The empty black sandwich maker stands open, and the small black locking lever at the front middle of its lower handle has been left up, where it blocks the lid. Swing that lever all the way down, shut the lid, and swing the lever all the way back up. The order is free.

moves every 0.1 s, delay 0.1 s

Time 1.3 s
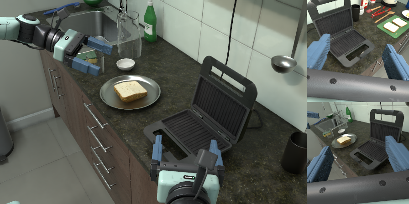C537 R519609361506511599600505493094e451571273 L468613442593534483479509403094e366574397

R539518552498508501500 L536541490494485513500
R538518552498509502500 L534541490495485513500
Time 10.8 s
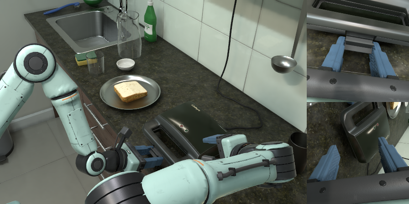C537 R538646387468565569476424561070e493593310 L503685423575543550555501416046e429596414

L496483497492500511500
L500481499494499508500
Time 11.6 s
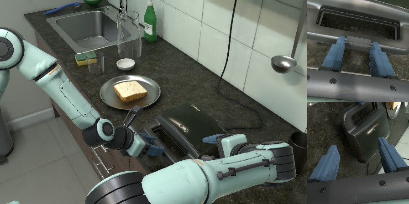C537 R538646387468565569476424561070e493594310 L504675424564564542555500416045e416583407

L509492504
L507495503
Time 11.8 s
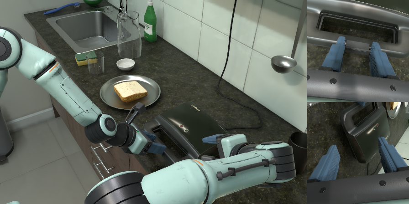C537 R538646387468565569476424561070e493594310 L505674424564565541554500416045e416582407

hold
hold
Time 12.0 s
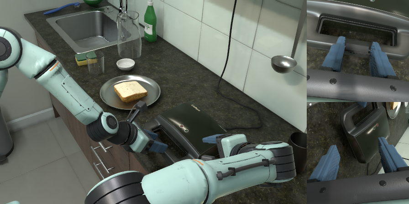C537 R538646387468565569476424561070e493594310 L506673425564565541554500416045e416582407

hold
hold
L501500500500500500515
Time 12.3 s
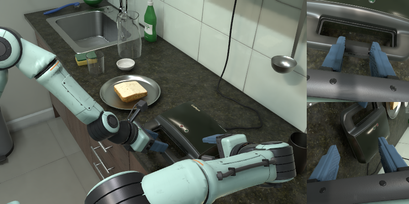C537 R538646387468565569476424561070e493594310 L507673425564565541554500416045e416582406

hold
hold
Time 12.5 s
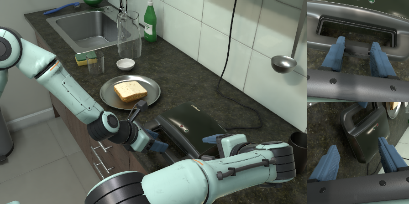C537 R538646387468565569476424561070e493594310 L507673425564564541554500416059e416582406

hold
L495496498500500500520
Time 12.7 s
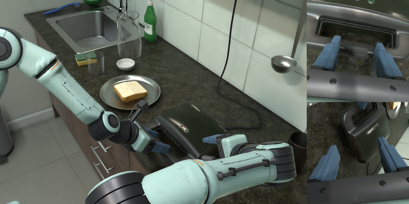C537 R538646387468565569476424561070e493593310 L507673425564565541554500416060e416582406

L489488493
L480474486
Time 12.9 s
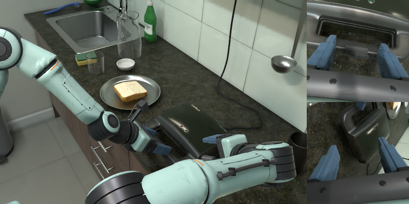C537 R538646387468565569476424561070e493594310 L507673425564565541554500416080e416582406

L472461480
L467455478
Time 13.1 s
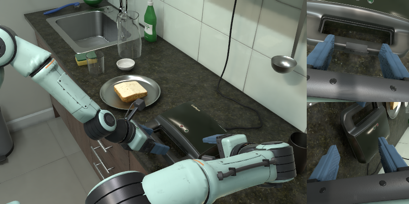C537 R538646387468565569476424561070e493594310 L504669423564565541554500416080e412580405

L468457479
L475468484
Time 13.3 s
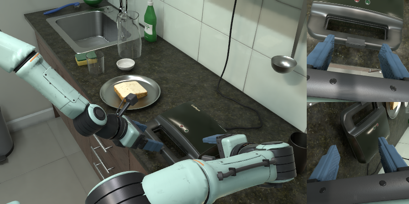C537 R538646387468565569476424561070e493594310 L497660418564564541554500416080e399574400

L486482491
hold
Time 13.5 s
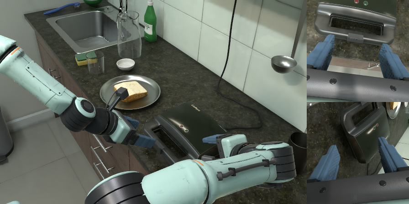C537 R538646387468565569476424561070e493594310 L494655416564564541554500416080e396573399

L499499500
hold
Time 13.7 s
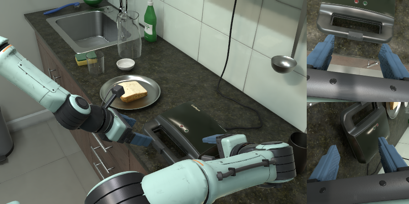C537 R538646387468565569476424561070e493594310 L492653415564564541554500416080e394572398

hold
hold
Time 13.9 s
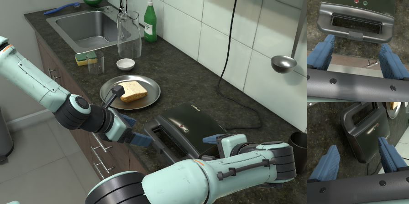C537 R538646387468565569476424561070e493594310 L492653415564565541554500416080e394572398

hold
hold
